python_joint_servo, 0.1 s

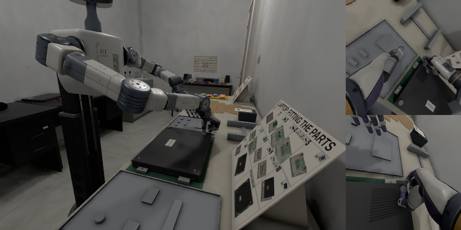R joints 66 0 -85 57 70 -43 -4, 599 157 17, 1 1 -100, 48 88 2, 9, tips 15 29 107, 18 63 108, 6 43 65, -10 40 59, -21 40 53. L joints 6 77 -29 127 53 -43 129, 465 256 111, 30 -81 -50, -54 -58 61, 30, tips 56 -104 74, 27 -143 97, 4 -154 102, -18 -145 97, -40 -123 85. Torso joints 719. Base. Camera 688 -690 380, -31 90 -30, 94 33 3
right.servo_j([1.148, -0.006, -1.492, 0.998, 1.215, -0.750, -0.073])
right.gripper.move(0.009)
right.move_thumb(0.015, 0.029, 0.107)
right.move_index(0.018, 0.063, 0.108)
right.move_middle(0.006, 0.043, 0.065)
right.move_ring(-0.010, 0.040, 0.059)
right.move_little(-0.021, 0.040, 0.053)
left.servo_j([0.107, 1.352, -0.501, 2.214, 0.917, -0.743, 2.247])
left.gripper.move(0.030)
left.move_thumb(0.056, -0.104, 0.074)
left.move_index(0.027, -0.143, 0.097)
left.move_middle(0.004, -0.154, 0.102)
left.move_ring(-0.018, -0.145, 0.097)
left.move_little(-0.040, -0.123, 0.085)
torso.move(0.719)
base.move(0.000, 0.000, 0.000)

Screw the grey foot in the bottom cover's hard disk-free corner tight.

right.servo_j([1.148, -0.009, -1.495, 0.993, 1.197, -0.746, -0.040])
right.gripper.move(0.000)
right.move_thumb(0.018, 0.039, 0.102)
right.move_index(0.020, 0.052, 0.103)
right.move_middle(0.006, 0.043, 0.063)
right.move_ring(-0.010, 0.041, 0.058)
right.move_little(-0.021, 0.040, 0.052)
left.servo_j([0.111, 1.348, -0.502, 2.210, 0.921, -0.745, 2.242])
left.gripper.move(0.029)
left.move_thumb(0.057, -0.104, 0.074)
left.move_middle(0.004, -0.153, 0.103)
left.move_ring(-0.018, -0.145, 0.098)
left.move_little(-0.040, -0.122, 0.085)
